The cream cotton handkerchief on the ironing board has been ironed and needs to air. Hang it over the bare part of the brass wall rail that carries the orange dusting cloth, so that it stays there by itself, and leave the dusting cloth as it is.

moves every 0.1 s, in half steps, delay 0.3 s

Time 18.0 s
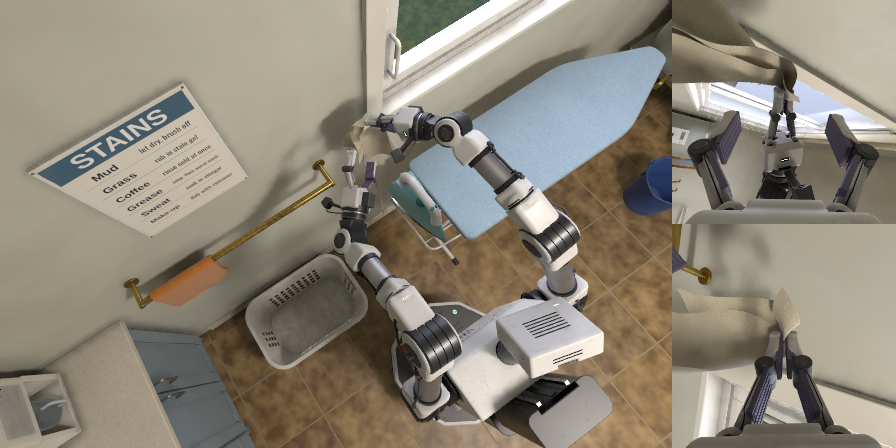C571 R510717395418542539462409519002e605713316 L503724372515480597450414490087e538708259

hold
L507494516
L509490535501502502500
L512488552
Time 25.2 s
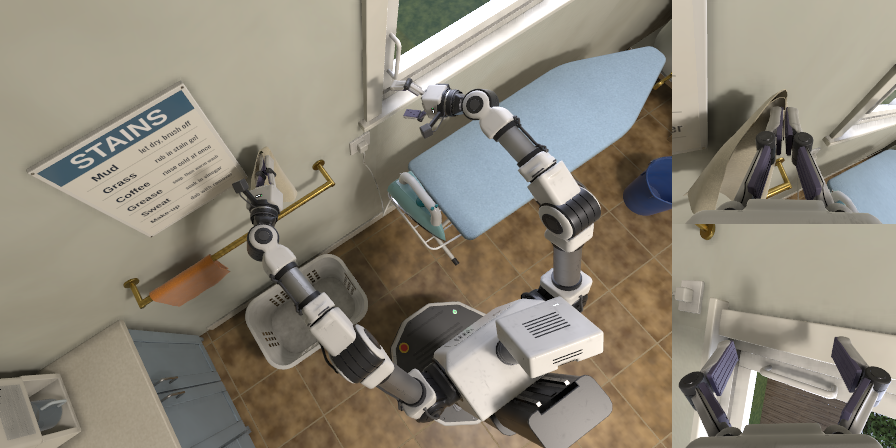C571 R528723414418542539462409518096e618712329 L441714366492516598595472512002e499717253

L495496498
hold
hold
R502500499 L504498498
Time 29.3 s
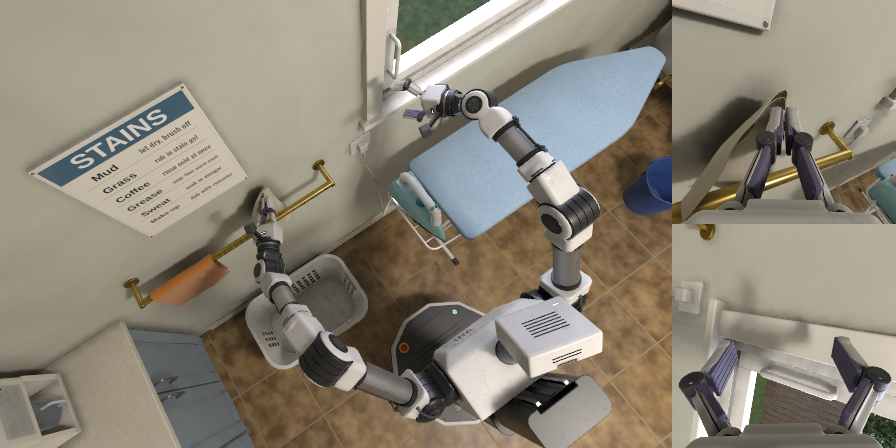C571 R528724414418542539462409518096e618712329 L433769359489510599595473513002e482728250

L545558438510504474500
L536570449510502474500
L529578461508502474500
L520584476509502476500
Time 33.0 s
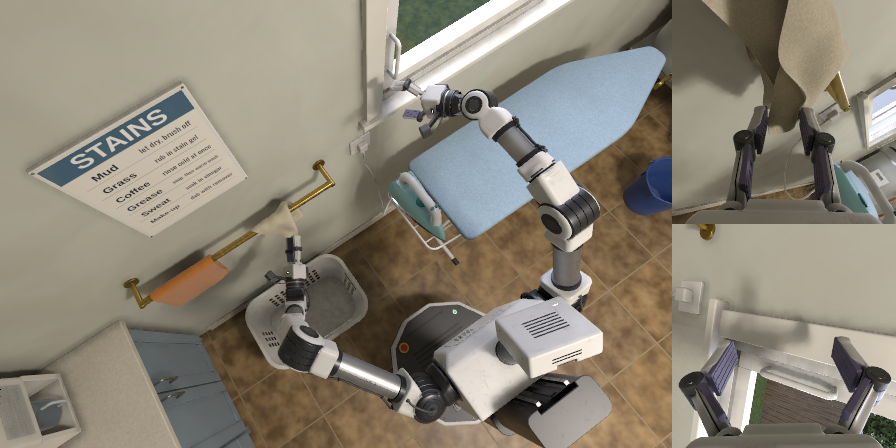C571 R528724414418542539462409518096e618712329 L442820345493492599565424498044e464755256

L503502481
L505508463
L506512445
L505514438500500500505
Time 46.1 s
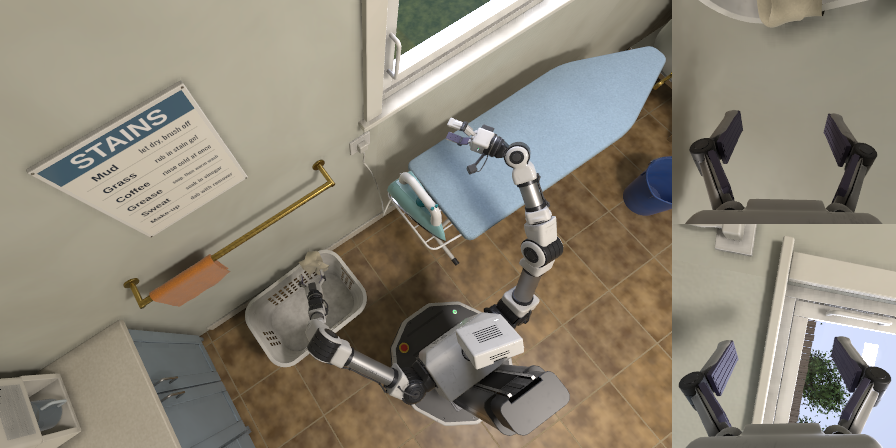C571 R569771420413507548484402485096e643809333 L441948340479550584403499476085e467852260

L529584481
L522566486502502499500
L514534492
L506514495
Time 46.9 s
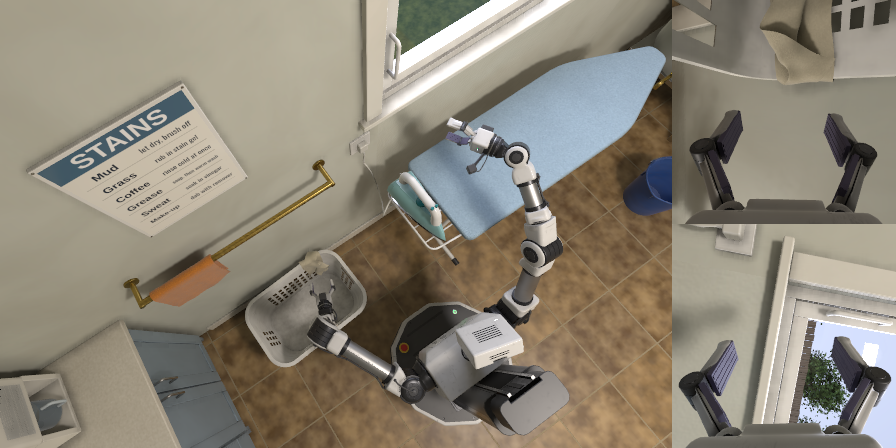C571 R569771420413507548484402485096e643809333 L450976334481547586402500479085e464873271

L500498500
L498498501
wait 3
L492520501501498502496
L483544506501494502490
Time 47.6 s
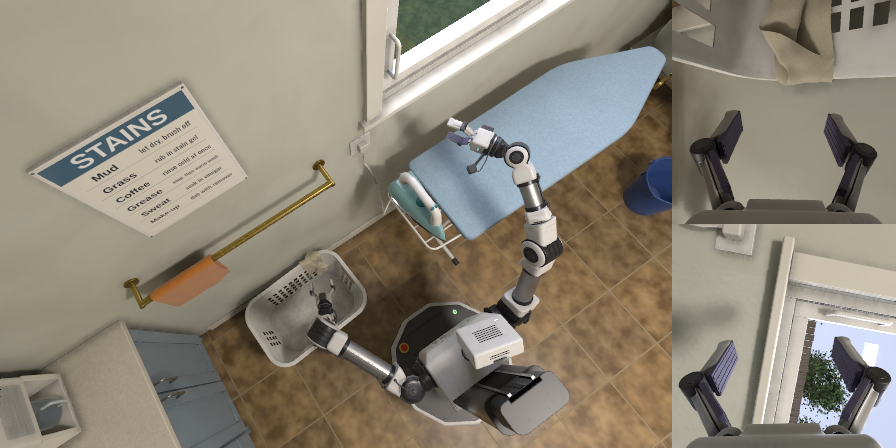C571 R569771420413507548484402485096e643809333 L449976334481547586402500479085e464874271

L475566507500492500500
L472572506500490500493
L470576507500488500500
L470578507500486500494
L471578509501488502500
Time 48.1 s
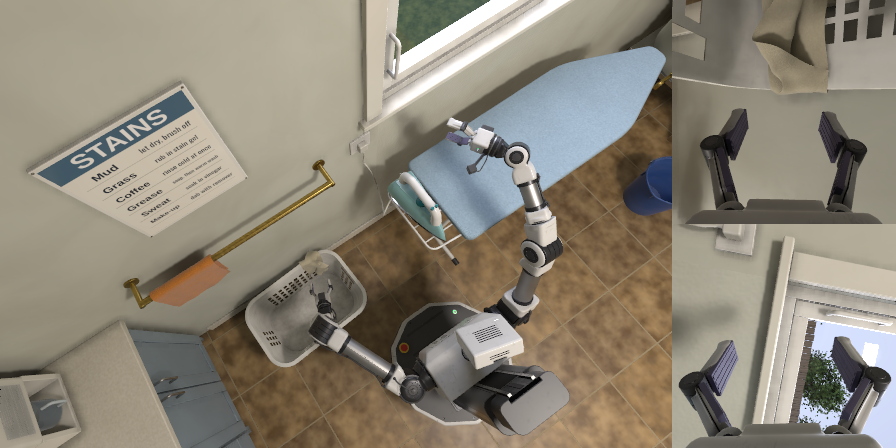C571 R569771420413507548484402485096e643809333 L447982335479547586403500477075e464881274

L470576507501488502494
L468578508501488502500
L470576507500486500495
L472570506500488500500
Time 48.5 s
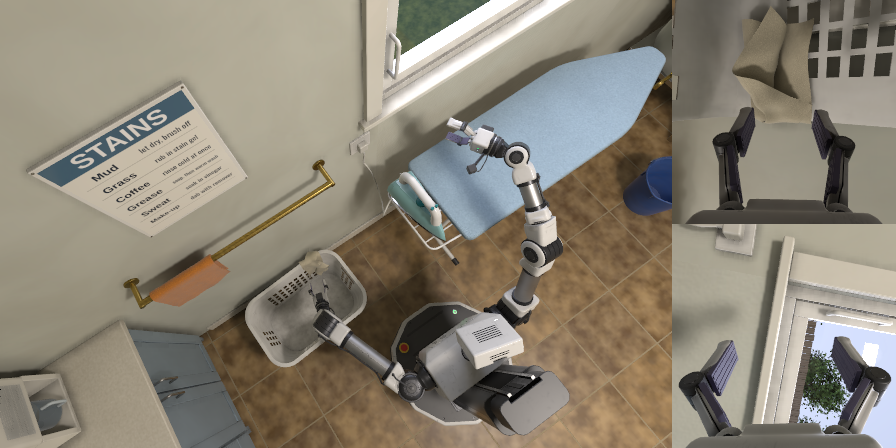C571 R569771420413507548484402485096e643809333 L441997336474547584405500470062e466896280

L478560505500490500500
L486536502
hold
hold
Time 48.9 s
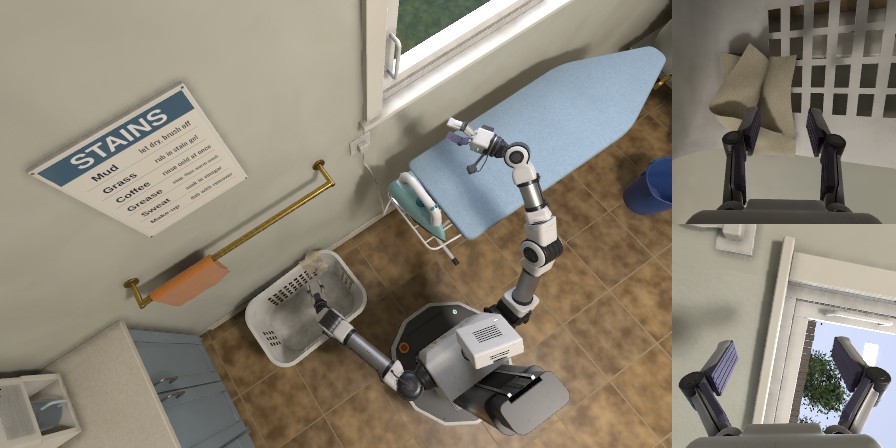C571 R569771420413507548484402485096e643809333 L435999338467547582407500462050e470912282

hold
hold
L514506507503498503510
L529516516509496505522
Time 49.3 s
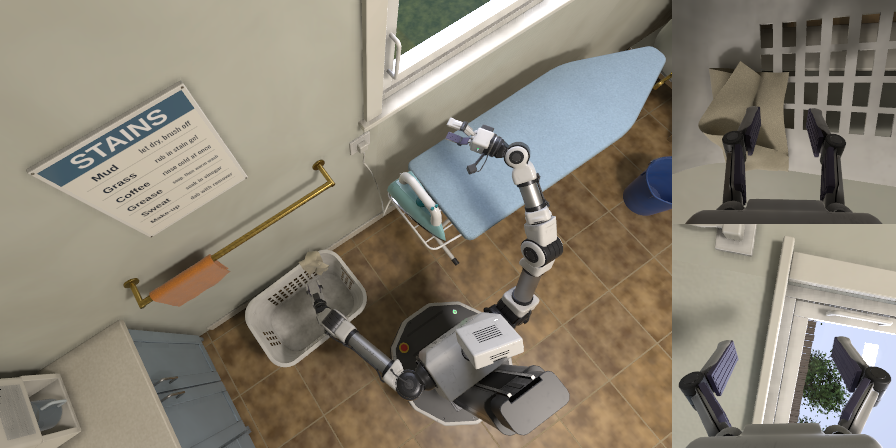C571 R569771420413507548484402485096e643809333 L433999338465547581408500460050e472918282

L542524521511494506500
L547526521514494507521
L547524521514496507500
L540520517511496506500
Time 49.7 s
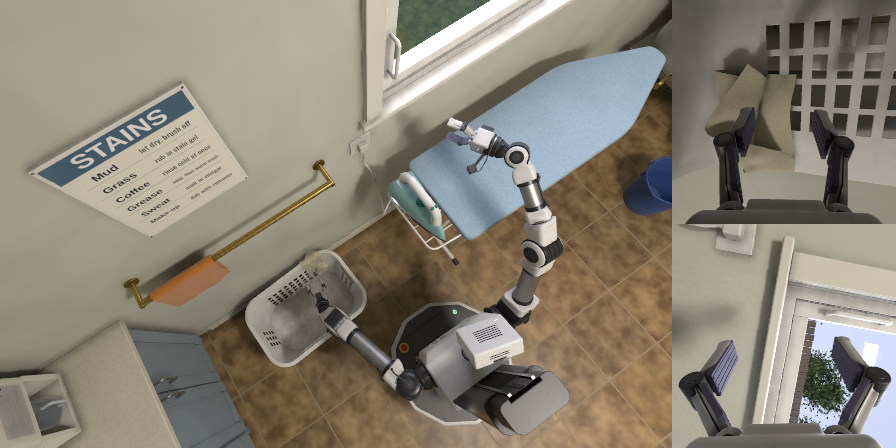C571 R569771420413507548484402485096e643809333 L436999340463543582409500459071e474920284

L525512511
hold
hold
hold
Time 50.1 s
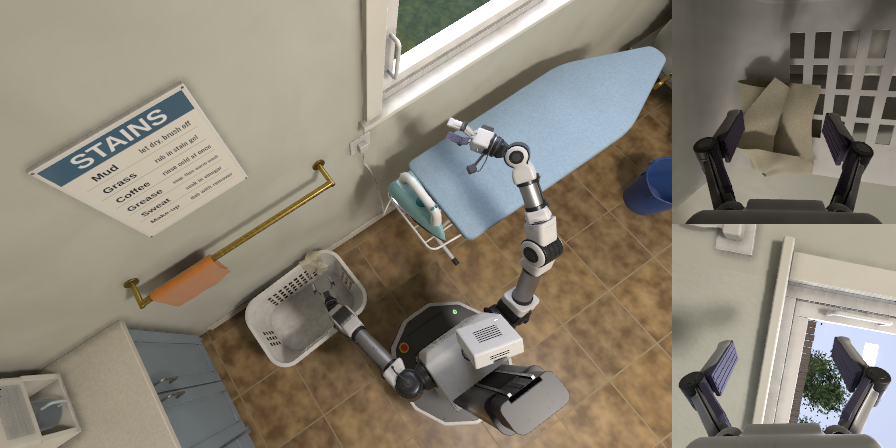C571 R569771420413507548484402485096e643809333 L444999344459536584410500456082e481929287

L495506509502502499493
L491514519503502501487
L490520526
L490518531500502500496
L489516529500502500500
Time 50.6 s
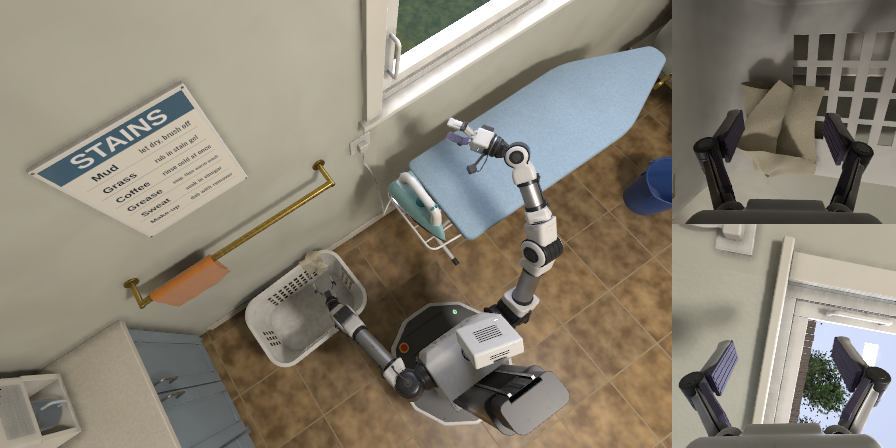C571 R569771420413507548484402485096e643809333 L445999345459535584410500456082e482931288

L487512530
L488508527
L489506525
L493502514
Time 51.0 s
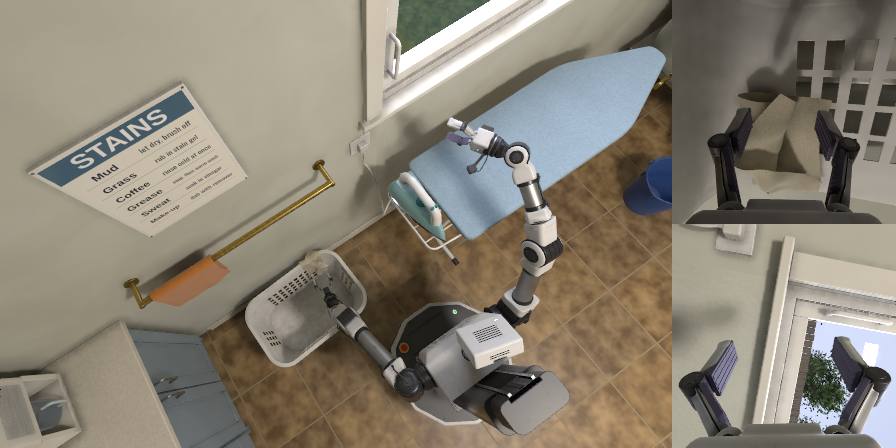C571 R569771420413507548484402485096e643809333 L442999351460534585409500458068e485938286

hold
hold
hold
L499496503500500500485
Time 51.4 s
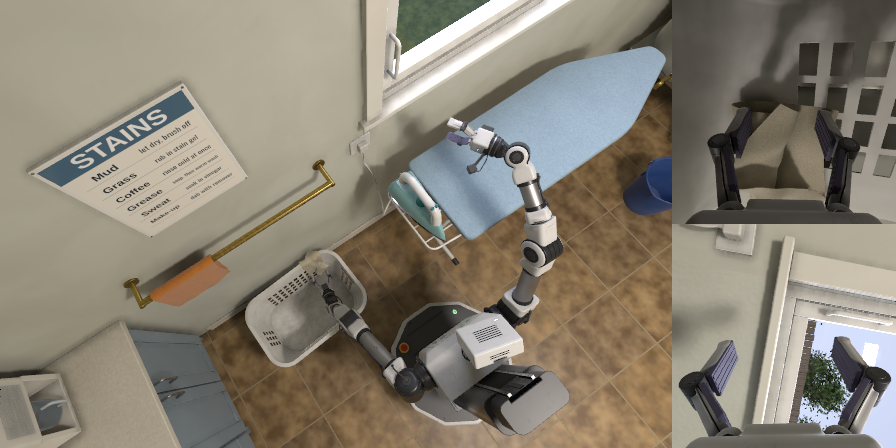C571 R569771420413507548484402485096e643809333 L440999355460534585409500458068e488943285

L499496503500500500469
L499496503
L499496503500500500467
hold
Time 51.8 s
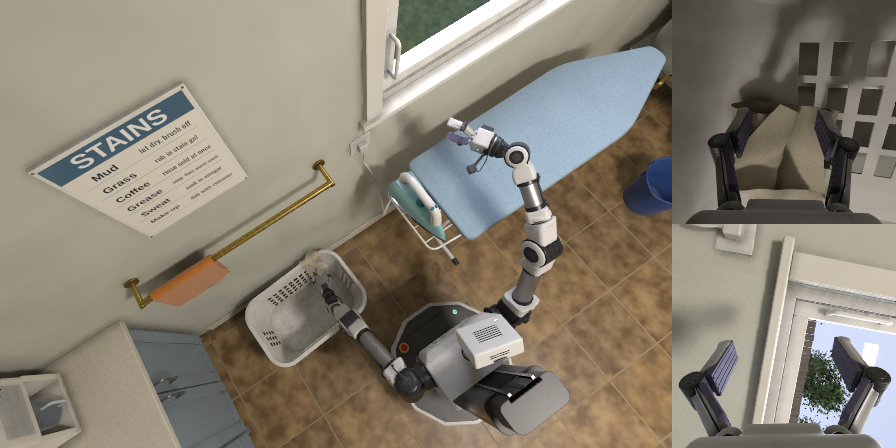C571 R569771420413507548484402485096e643809333 L440999356460534585409500457062e488943285

L499496503
L500496500
L500496500500500500490
L502498499500500500490
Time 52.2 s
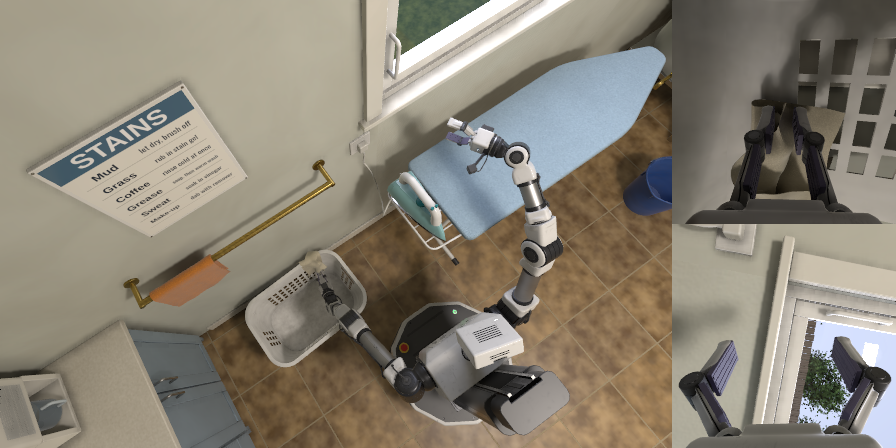C571 R569771420413507548484402485096e643809333 L440999356460534585409500457019e488943285

L500498500500500500495
hold
hold
hold
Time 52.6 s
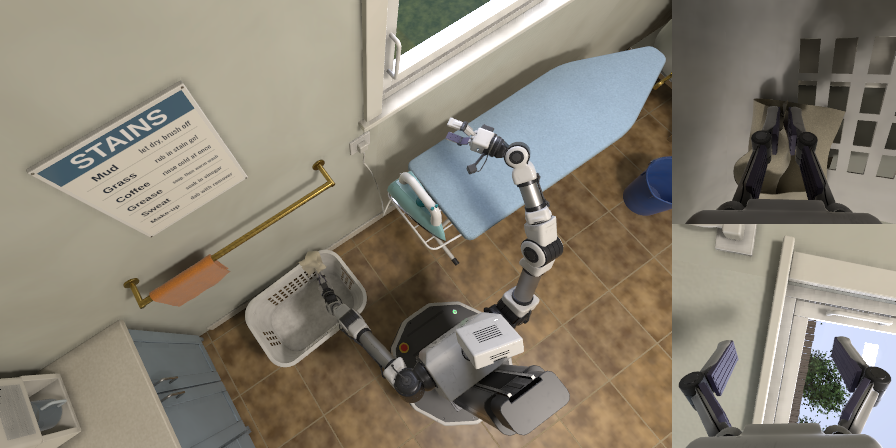C571 R569771420413507548484402485096e643809333 L440999356460534585409500457006e488943285

hold
hold
hold
hold
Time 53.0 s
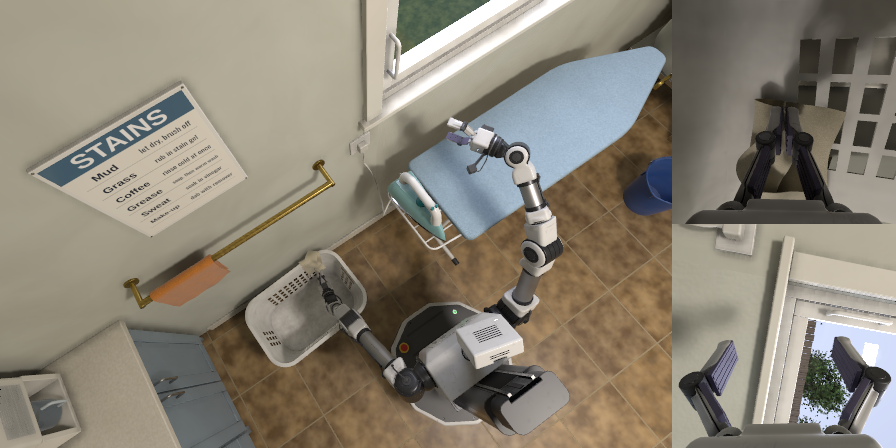C571 R569771420413507548484402485096e643809333 L440999356460534585410500457002e488943285

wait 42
L500488496498506505500
L500480491494510511500
L499468487489516520500
L497462484485520526500
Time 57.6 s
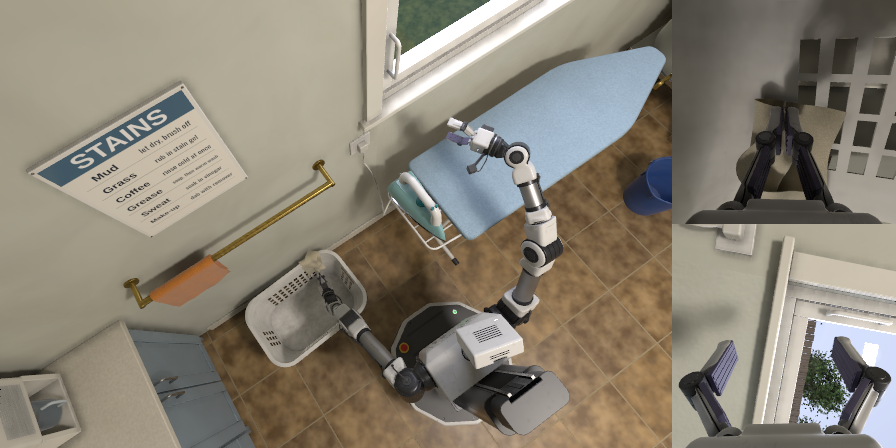C571 R569771420413507548484402485096e643809333 L440999356460534585409500458002e488943285

L496456482484524529500
L498456481484524529500
L499454483484524529500
L499452483483524531500
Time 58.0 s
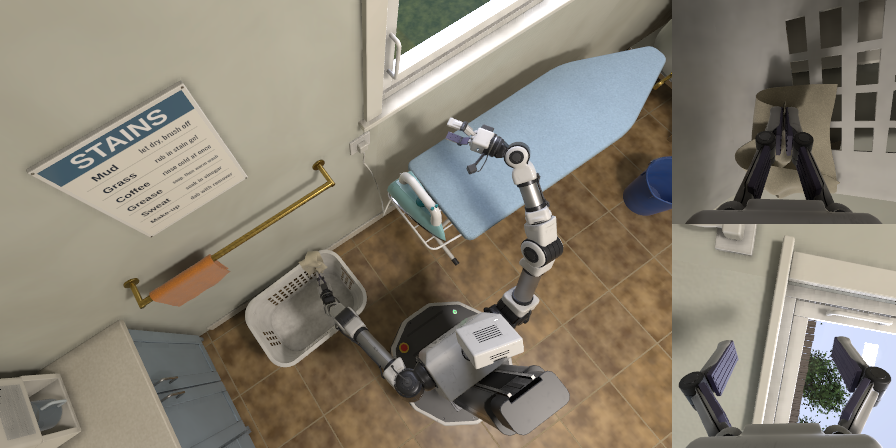C571 R569771420413507548484402485096e643809333 L439999354465535587407484468002e484935286

L499452483486524533500
L499450483489524534500
L500448485491522535500
L498448486491522535500
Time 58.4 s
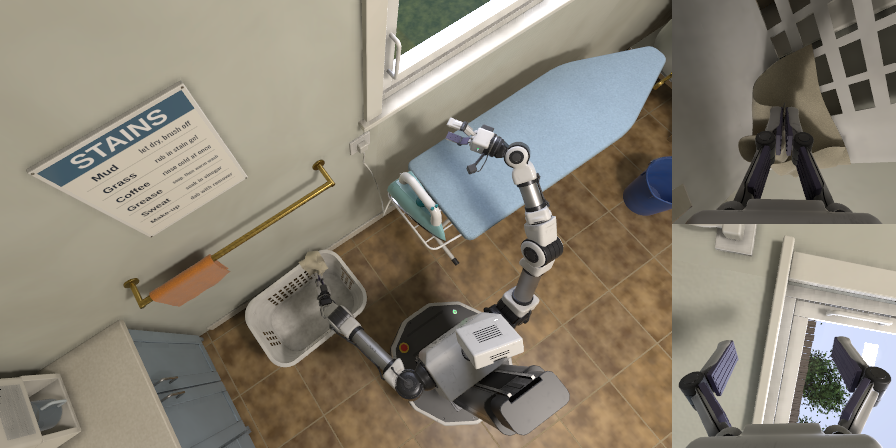C571 R569771420413507548484402485096e643809333 L439999350471538588408463486002e477923287

L498446486494522536500
L500446485495522537500
L501446487497520537500
L501444487497520537500
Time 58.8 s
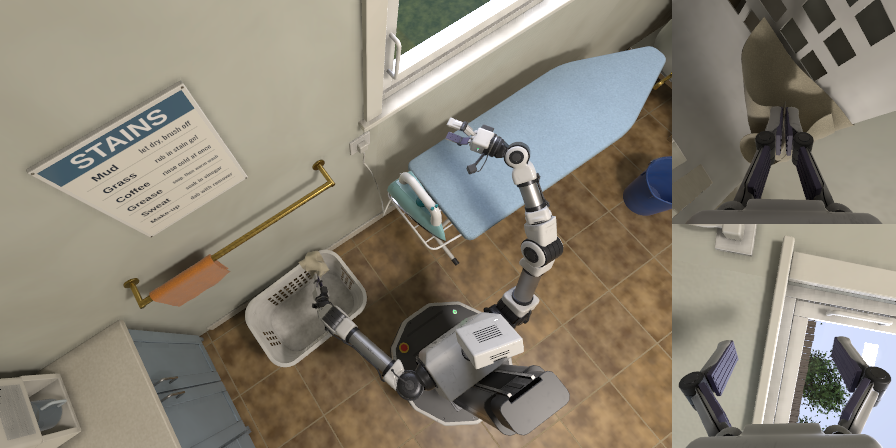C571 R569771420413507548484402485096e643809333 L439999347475538589418442501002e473913285

L501444487497520537500
L501442487497520537500
L501442487497520537500
L501442488497520537500
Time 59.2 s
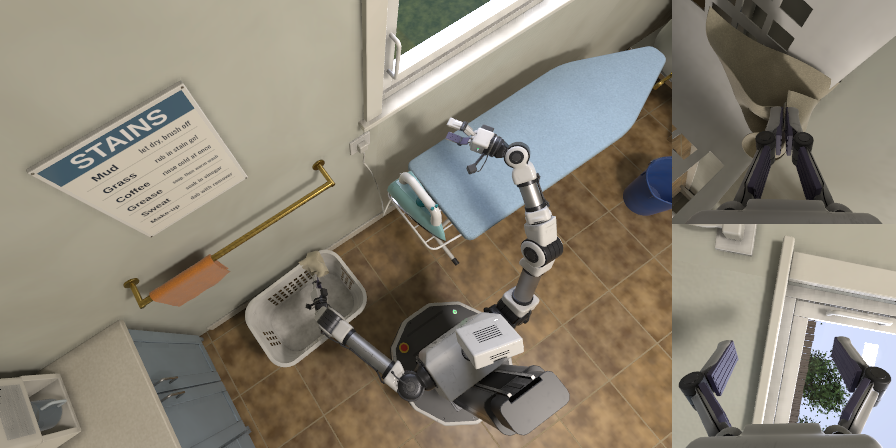C571 R569771420413507548484402485096e643809333 L439998345477535591433426512002e469903282

L501440488496518539500
L502438490496518539500
L500438491497518538500
L500438491497516537500
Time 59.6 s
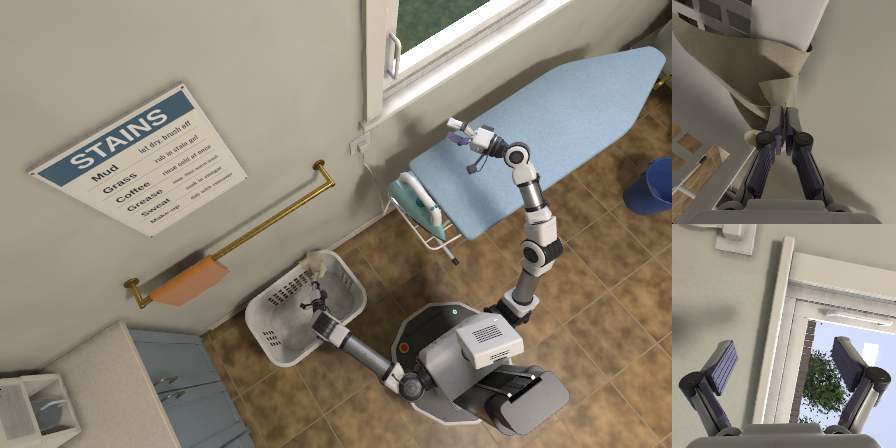C571 R569771420413507548484402485096e643809333 L440986342481532593459412522002e465894278

L500436491497516538500
L503430492497516538500
L503430492498514540500
L503428492497512538500
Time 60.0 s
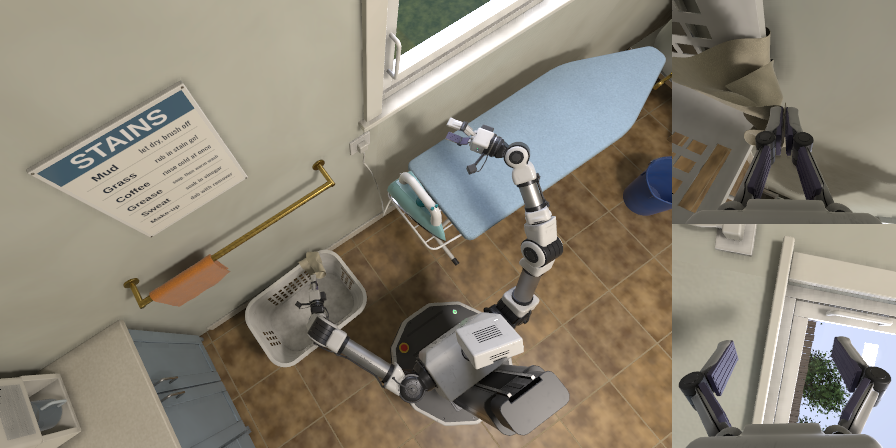C571 R569771420413507548484402485096e643809333 L440975340483530594485405528002e463884273

L502428495497512538500
L503426497498512540500
L503424497498512540500
L505424496498512540500
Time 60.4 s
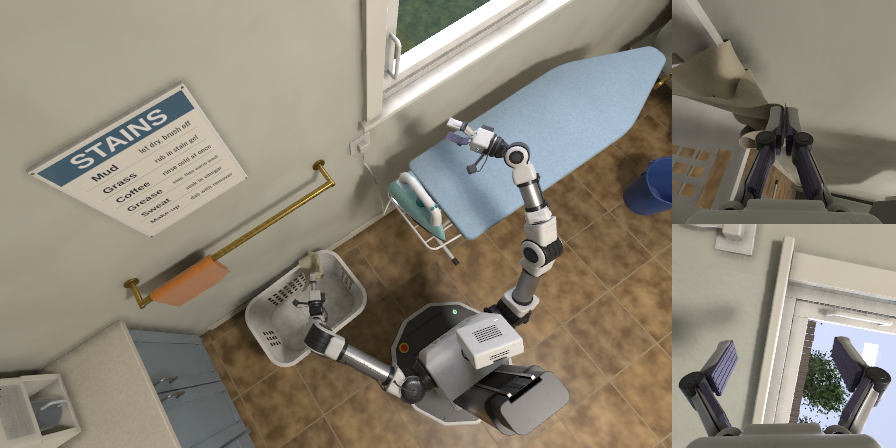C571 R569771420413507548484402485096e643809333 L440963339484528595509405530002e461873266

L505422496498510540500
L504422498501510541500
L504422498500510539500
L504422498498510540500
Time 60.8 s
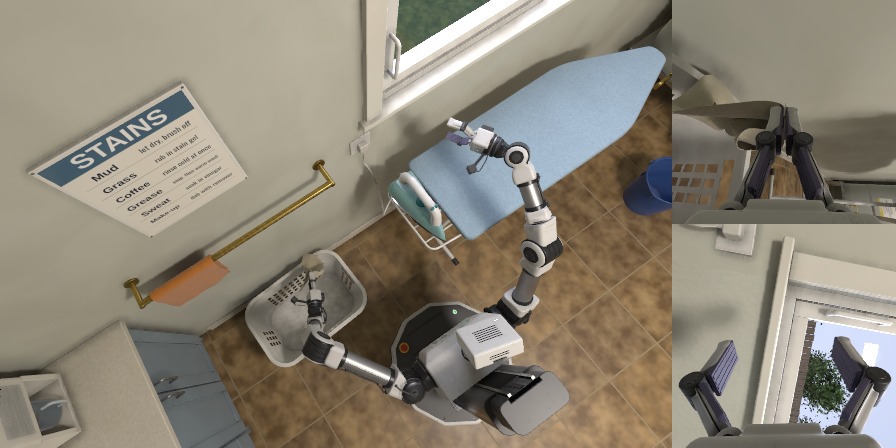C571 R569771420413507548484402485096e643809333 L441947338484525595540413530002e461862258

L505420496499510542500
L505422496501510541500
L505422496500510539500
L504422498498510540500
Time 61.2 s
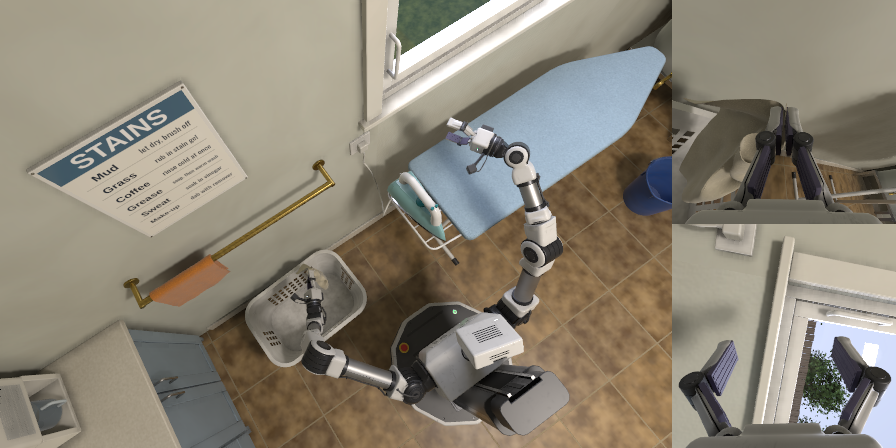C571 R569771420413507548484402485096e643809333 L441932338484522596563428527002e462853250

L505422498498510540500
L505422498500510539500
L505424496500510539500
L503426497499510538500
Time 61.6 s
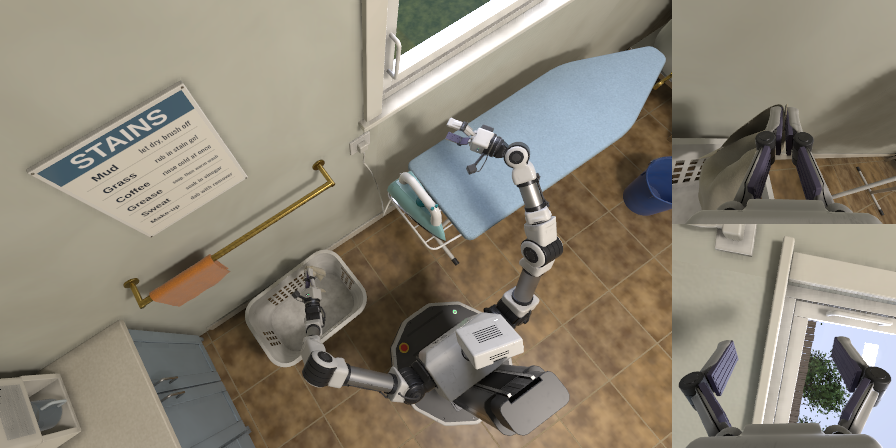C571 R569771420413507548484402485096e643809333 L442919337485519597580445523002e465845241

L504438498499508533500
L504452498500506524500
L504472498500504515500
hold
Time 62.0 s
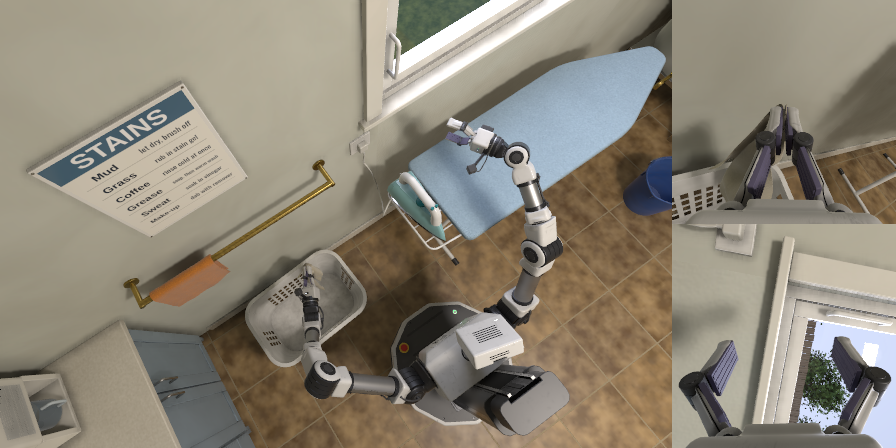C571 R569771420413507548484402485096e643809333 L443903337487515598594471517002e468839233

hold
hold
hold
hold
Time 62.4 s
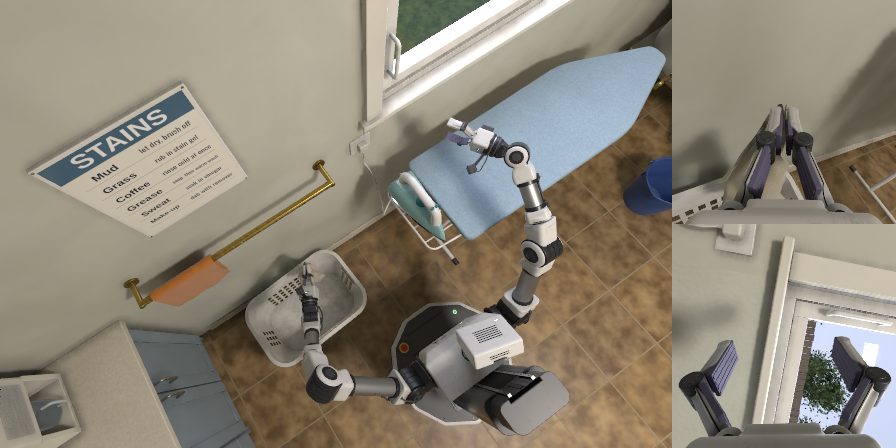C571 R569771420413507548484402485096e643809333 L443899337488514598597480515002e469837229

hold
R502494499e497496503 L502494499
R502486499e497490503 L502486499e500488504
R504478498e499480503 L502478499e500480504
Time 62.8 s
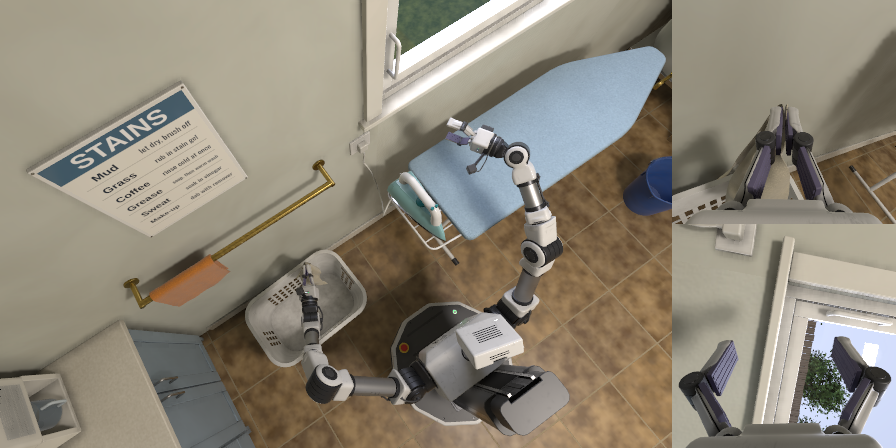C571 R569771420413507548484402485096e643809333 L443899337488514598597480515002e469837229

R503472497e498474501 L502470499e500474504
R504464498e499466503 L502464499e500466504
R502458499e497460503 L502456499e500460504
R502452499e495456504 L502450499e500454504
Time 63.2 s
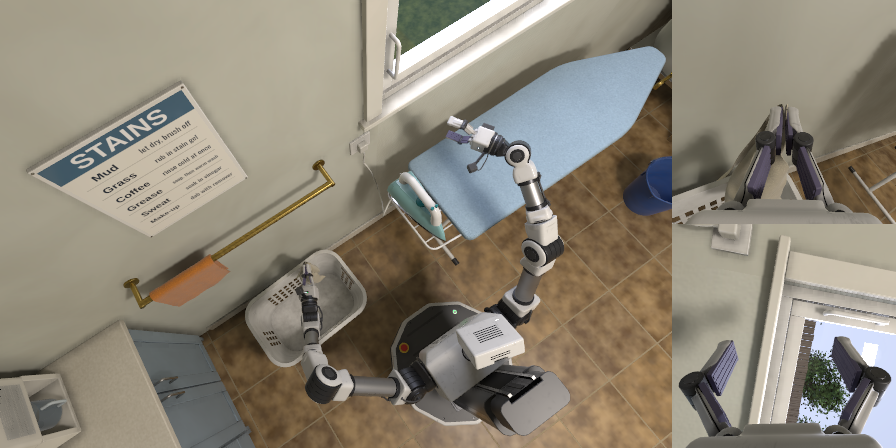C571 R569769420413507548484402485096e643807333 L443897337488514598597480515002e469835230

R502446499e494456507 L502444499e501450502
R504440498e490456511 L502438499e504448500
R504442498e491458509 L502442499e503450501
R502446499e492458508 L502446499e501452502
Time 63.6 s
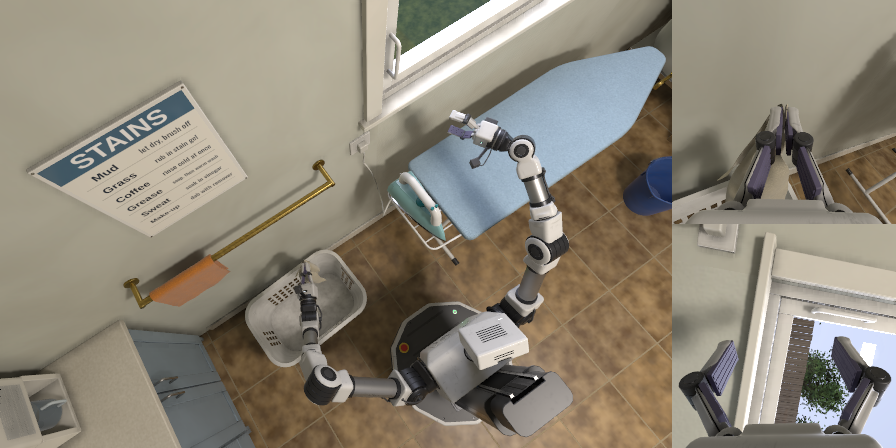C571 R569760420413507548484402485096e643800333 L443888337488514598597480515002e469827229

R502452499e497456503 L502450499e500454504
R502454499e499454503 L500452500e500454504
R504454498e498454501 L502452499e500454504
R504452498e497456503 L502450499e500454504
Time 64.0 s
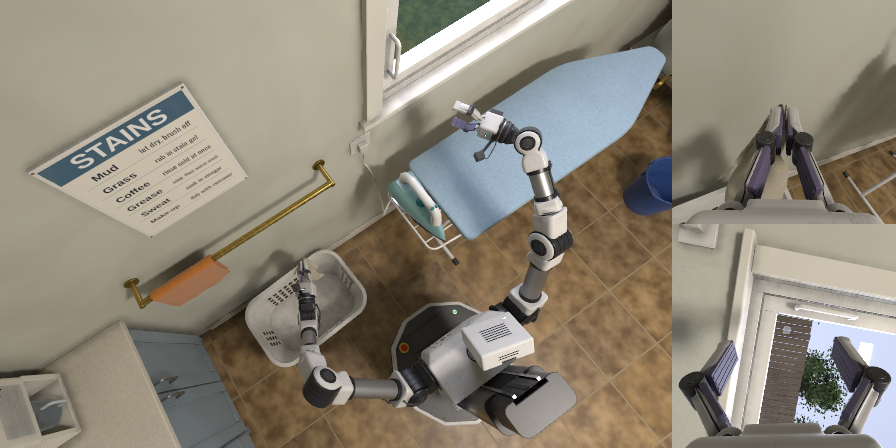C571 R569749420413507548484402485096e642791334 L443877337488514598597480515002e470817229

R502454499e497456503 L502452499e500454504
R502450499e495456504 L501450497e500454504
R502452499e499452503 L501452497e498454505
R504452498e498452501 L502450499e500452504
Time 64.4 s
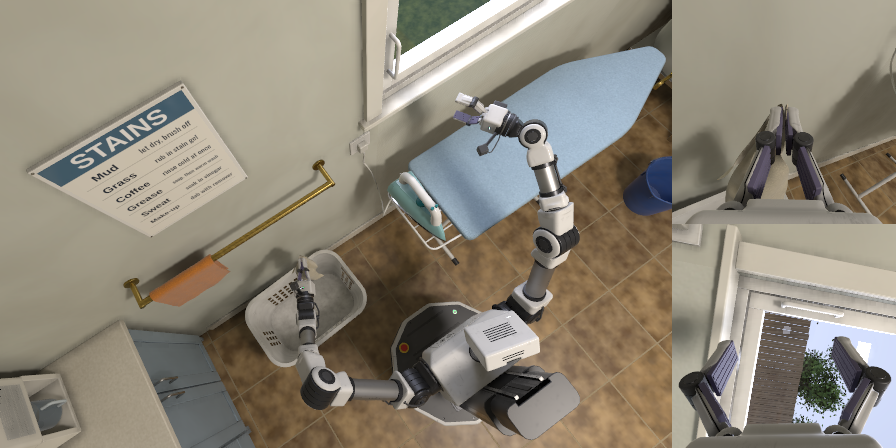C571 R569740420413507548484402485096e642782334 L443868337488514598597480515002e470808229

R504450498e497454503 L502450499e501452506
R504450498e497454503 L502450499e501452506
R503448497e495454504 L502448499e500452504
R503450497e497454503 L502450499e500452504
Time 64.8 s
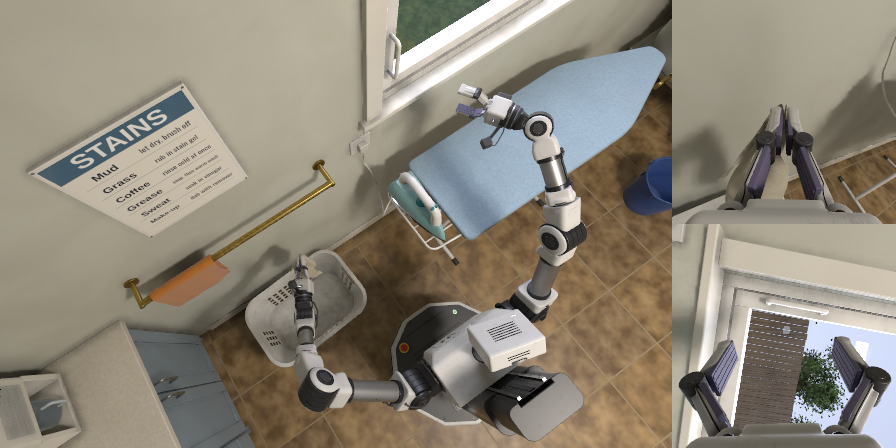C571 R569731420413507548484402485096e642772334 L443859337488514598597480515002e470799229

R504452498e497454503 L502450499e501452506
R502452499e495456504 L502450499e500452504
R502452499e495456504 L502450499e500454504
R502452499e497456503 L502452499e500454504
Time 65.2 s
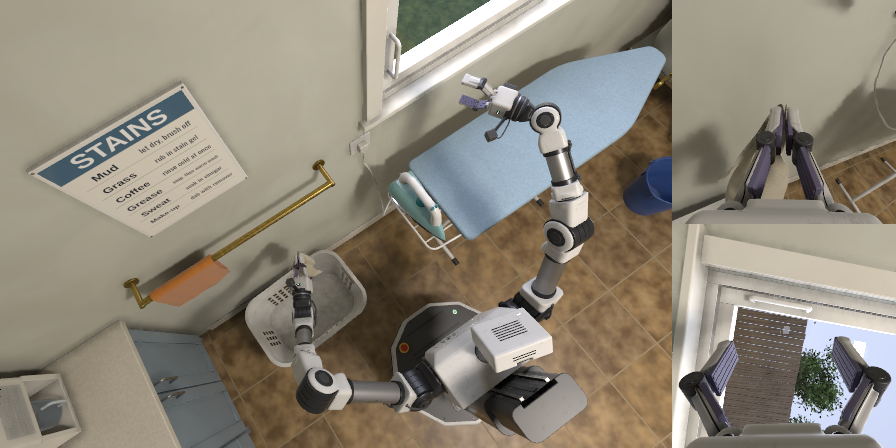C571 R569722420413507548484402485096e642763334 L443850337488514598597480515002e470789229

R504452498e497454503 L502450499e500454504
R504452498e497454503 L502452499e501454506
R504450498e495456504 L502448499e500452504
R504454498e497454503 L502452499e500454504
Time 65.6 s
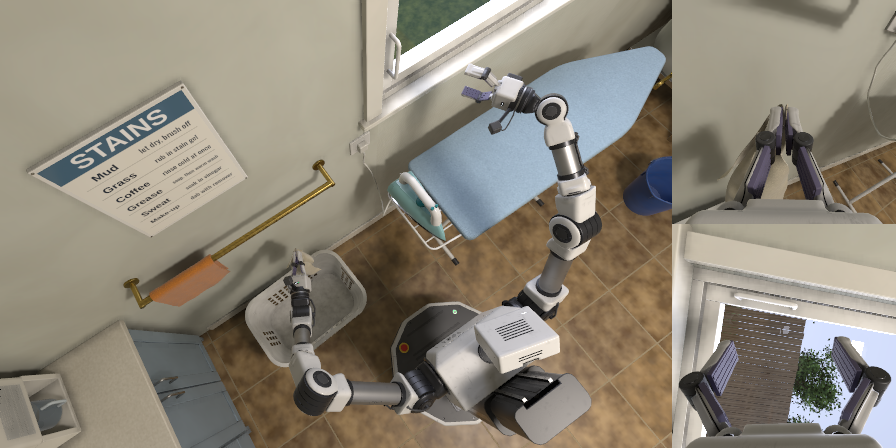C571 R569712420413507548484402485096e642754334 L443840337488514598597480515002e470780229

R504452498e497454503 L502450499e500454504
R504452498e497454503 L502452499e500454504
R503450497e495456504 L504450498e500454504
R503452497e495456504 L503452497e500454504
